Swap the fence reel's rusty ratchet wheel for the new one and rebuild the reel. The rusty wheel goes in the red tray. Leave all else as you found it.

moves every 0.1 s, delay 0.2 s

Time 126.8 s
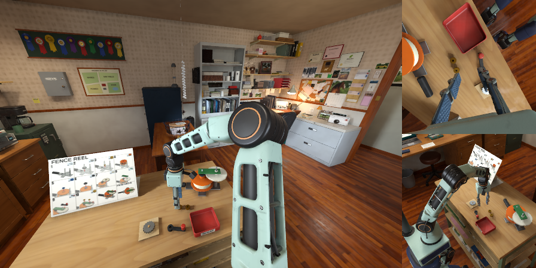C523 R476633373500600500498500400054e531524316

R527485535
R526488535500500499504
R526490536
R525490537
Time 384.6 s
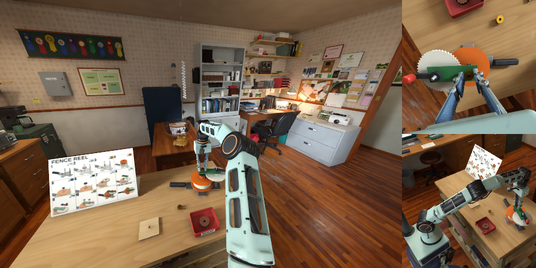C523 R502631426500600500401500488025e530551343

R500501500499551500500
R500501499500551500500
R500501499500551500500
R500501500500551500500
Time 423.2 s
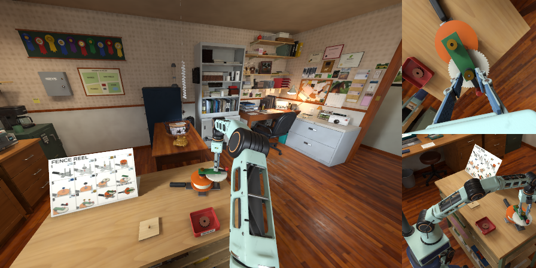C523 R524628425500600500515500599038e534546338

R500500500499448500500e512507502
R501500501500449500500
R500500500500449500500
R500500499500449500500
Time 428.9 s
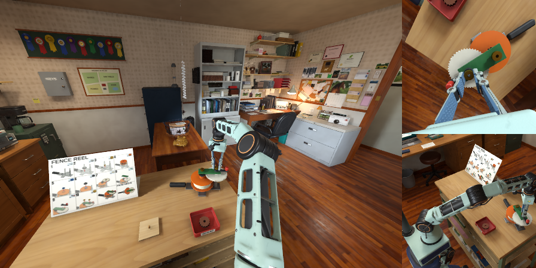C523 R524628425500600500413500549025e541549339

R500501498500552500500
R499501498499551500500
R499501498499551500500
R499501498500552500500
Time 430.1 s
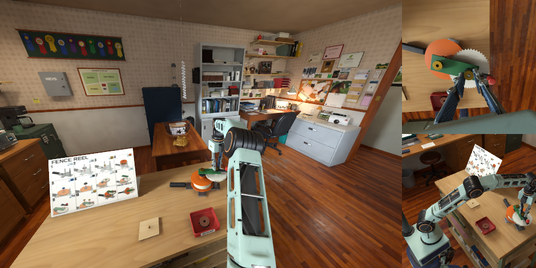C523 R524628425500600500591500541025e530545338

hold
hold
R500501500500500500514
R500501500500500500513
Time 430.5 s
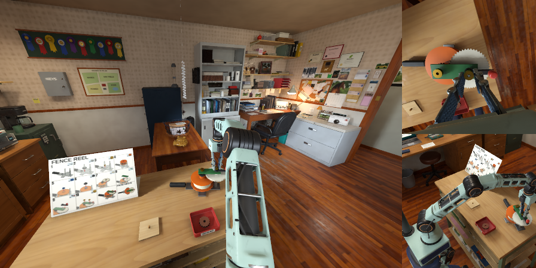C523 R524628425500600500597500524025e528544338

hold
hold
R500500500500496500500
R500500500500478500500e507502500
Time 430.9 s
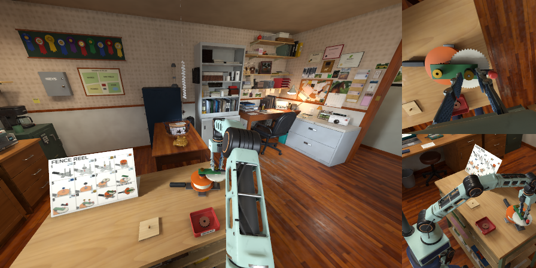C523 R524629425500600500597500524038e528545338

R500500500500460500500e510503500
R500500500500450500500e510503500
R499500500500449500500e509502501
R500500500500449500500e509502501
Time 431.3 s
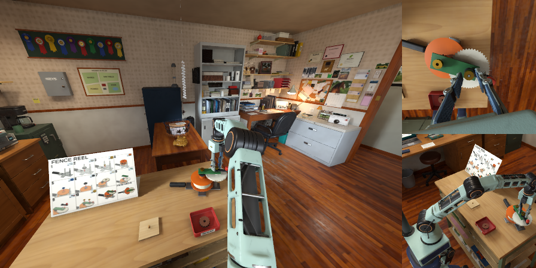C523 R524628425500600500580500561038e531545338

R500500500500449500500e509503501
R501500500500449500500e509504501
R500500500500448500500e509504501
R501500500500449500500e509504501
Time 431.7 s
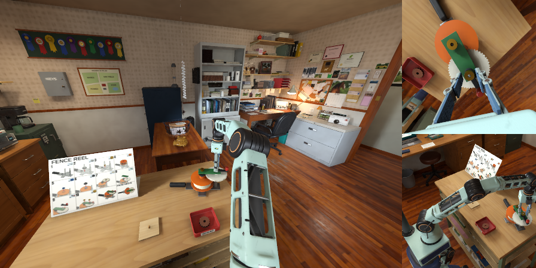C523 R524628425500600500506500600038e535547339

R500501500500449500500e509504501
R500500500500449500500e509504501
R500500500500449500500e508505501
R500500499500449500500e508505501
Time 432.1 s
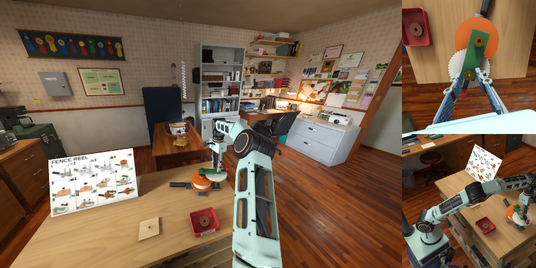C523 R524629425500600500442500581038e538548339

R500500499500449500500e508505501
R500500500500450500500e508505502
R500500500500449500500e507506503
R500501501500449500500e507506502
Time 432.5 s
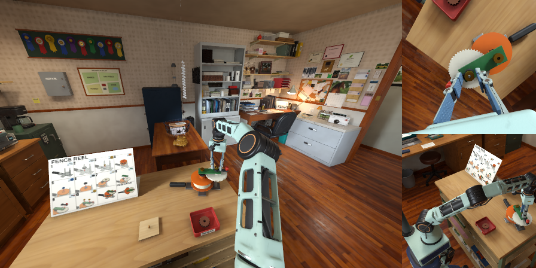C523 R525628425500600500402500518038e542549339

R500500500500449500500e507507502
R500500500500449500500e507506502
R500500500500449500500e506506502
R500500500500449500500e506506502
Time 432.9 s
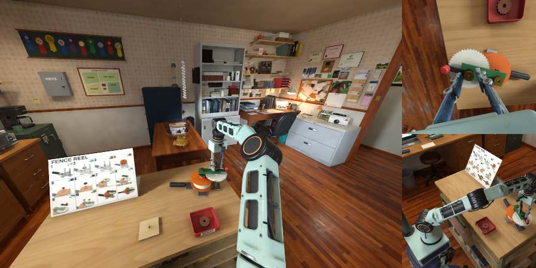C523 R524628425500600500417500445038e545552340

R500500500500449499500e506506502
R500500500500449500500e506506502
R500500500500449500500e505507502
R500500500500449500500e505507502
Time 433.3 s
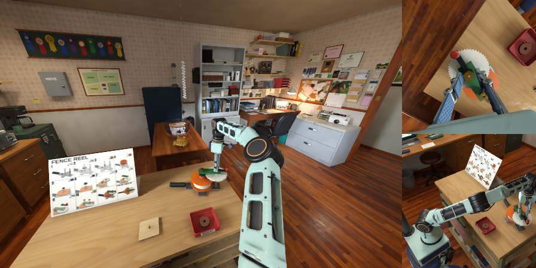C523 R524628425500600500479500402038e548555340

R500500500500450500500e505506501
R500500500500450500500e505506501
R500501500500449500500e505507501
R500500500500449500500e505507501
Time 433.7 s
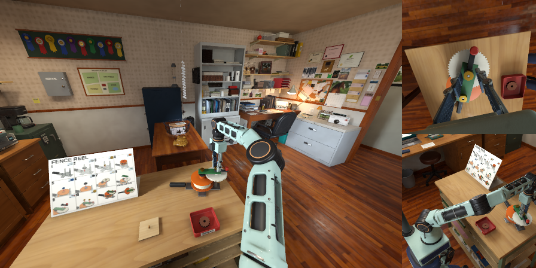C523 R524628425500600500560500420038e551559341

R500500500500453500500e504506501
R500500500500470500500e503504501
R500500500500489500500
hold
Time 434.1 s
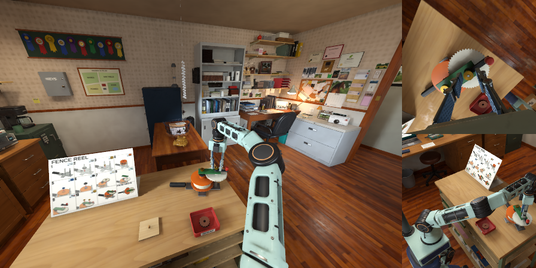C523 R524628425500600500595500469038e552561342

hold
R500500500500501500476
hold
hold
hold
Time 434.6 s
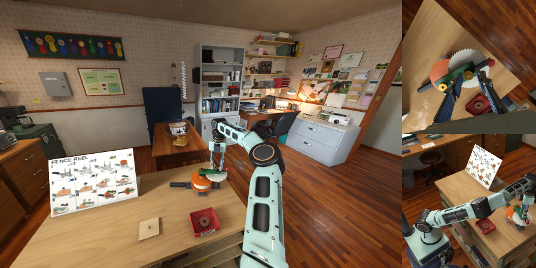C523 R524629425500600500596500473035e553561342

hold
hold
hold
hold
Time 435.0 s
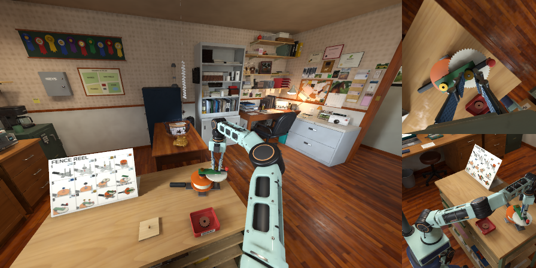C523 R524629425500600500596500473025e553561342

R500500500500521500500
R500500500500542500500
R501500500500551500500
R501500500500552500500e496494499
R501500500500552499500e496495499
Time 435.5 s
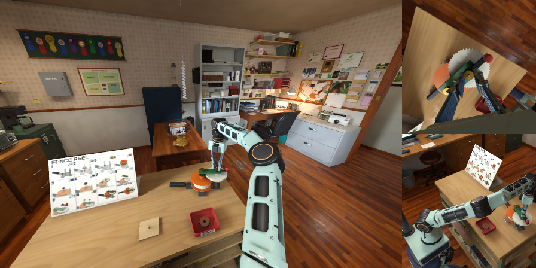C523 R524629425500600500584500445025e552560341

R501500500500551499500e495494499
R501500499500551500500e495494498
R502500499500551500500e494494498
R502500499499552500500e494493499
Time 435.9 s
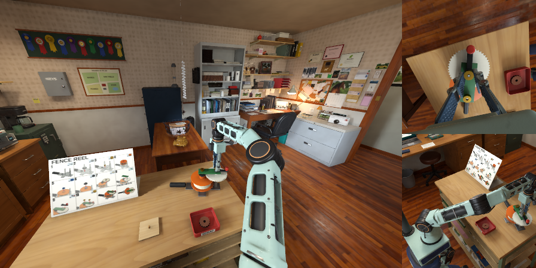C523 R524629425500600500513500401025e550557341

R502500499499552500500e494493499
R502500498499552499500e493493498
R502500498499551499500e493494499
R501500498499551500500e493494499
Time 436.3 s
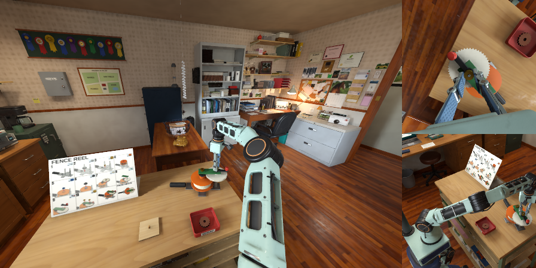C523 R524629425499600501440500420025e547554340

R501501498499552500500e492495499
R501500498499552500500e492495499
R501500498499552500500e492495499
R500501498499551500500e492495499
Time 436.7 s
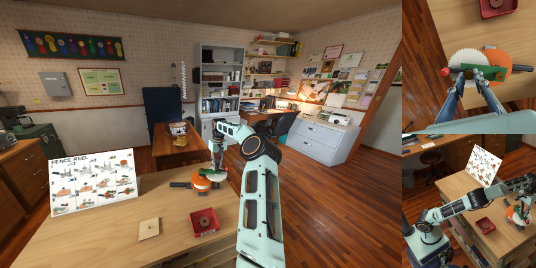C523 R524629425500600501401500484025e544551339

R500501498499551500500e492496499
R500501498499552500500e492496499
R500501498499552500500e492495498
R500501498500552500500e492495498
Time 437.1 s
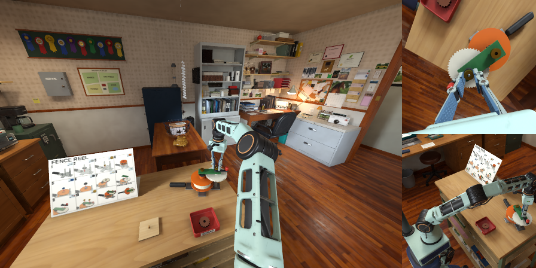C523 R524629425500600500413500549025e541550339

R499501498500552500500
R499501498500551500500
R499501499500551500500
R499501499500551500500
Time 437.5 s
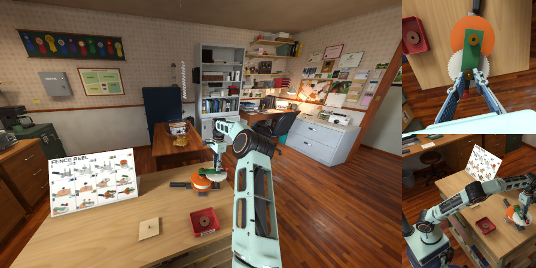C523 R525629425500600500472500596025e537547339

R499501499500552500500e493497499
R499501500500551500500
R499501500500551500500
R499501500500552500500
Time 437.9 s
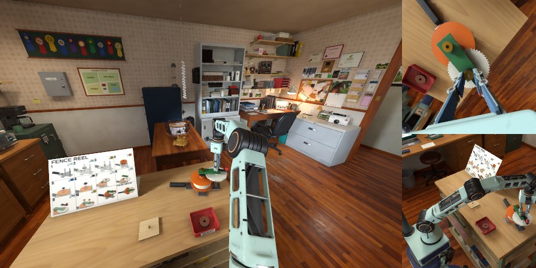C523 R525629425500600500546500589025e533546339

R499501500500548500500
R500501500500530500500
hold
hold
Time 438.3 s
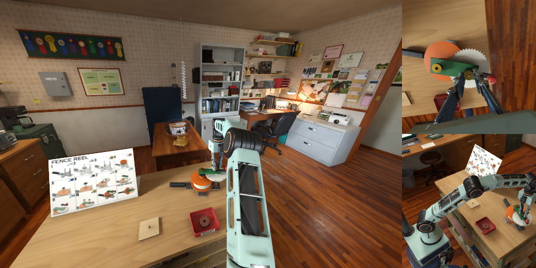C523 R524629425500600500594500533025e529545339

R500501500500500500500
hold
R500501500500500500515
R500501500500500500513
hold
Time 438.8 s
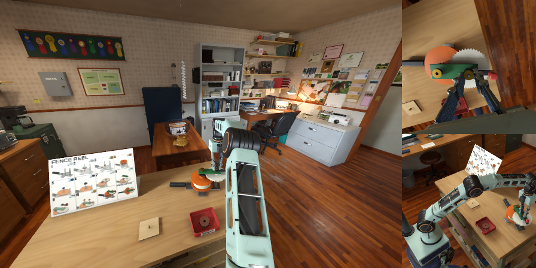C523 R524629425500600500597500525026e528545338

hold
R500499500500497500500
R500499500500480500500e507501500
R500500500500461500500
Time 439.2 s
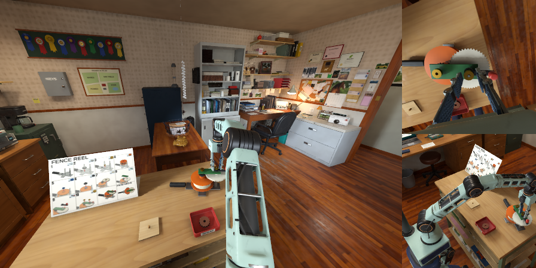C523 R524629425500600500596500526038e528545338

R500500500500452500500
R499500500500451500500
R500500500500452500500
R501500500500452500500e512503500
